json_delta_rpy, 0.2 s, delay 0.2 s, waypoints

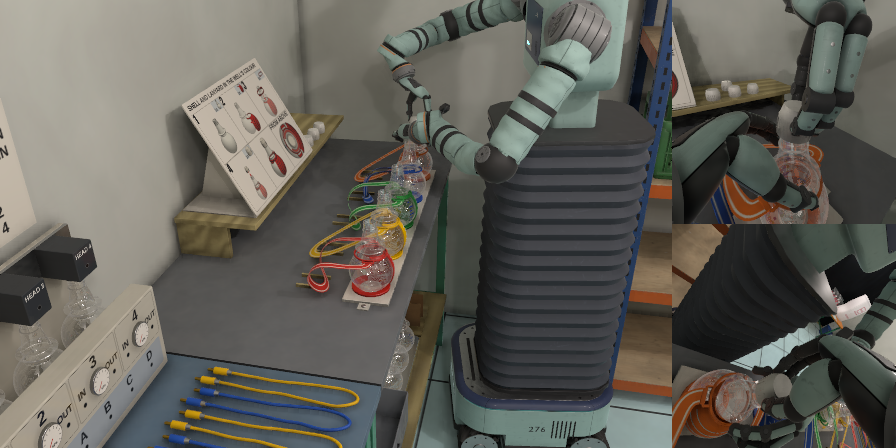R 346 -126 985, 9 13 -99, -76 65 1, 28, tips 12 18 104, 19 57 105, 5 59 105. L 351 -118 925, -28 -69 -67, -90 44 -8, 69, tips 12 1 105, 20 -80 105, 5 -80 105. Base. Camera 397 1649 1596, 9 -88 -47, -100 -8 -5

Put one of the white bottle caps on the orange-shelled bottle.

{"right": {"position": {"x": -2.1, "y": -4.0, "z": -2.6}, "rotation": {"roll": -6.8, "pitch": 5.1, "yaw": -0.3}, "grip": 0.16, "thumb": {"thumb_x": 1.2, "thumb_y": 20.1, "thumb_z": -5.4}, "index": {"index_x": -0.6, "index_y": -9.2, "index_z": -2.9}, "middle": {"middle_x": 0.0, "middle_y": -10.7, "middle_z": -3.8}}, "left": {"position": {"x": -2.5, "y": -4.3, "z": -8.0}, "rotation": {"roll": -2.3, "pitch": 0.4, "yaw": -0.1}, "thumb": {"thumb_x": 0.0, "thumb_y": -0.2, "thumb_z": 0.0}, "index": {"index_x": 0.1, "index_y": 0.3, "index_z": 0.1}, "middle": {"middle_x": 0.1, "middle_y": 0.0, "middle_z": 0.0}}, "base": {"forward": -0.2, "left": -0.8, "turn_left": 0.0}}
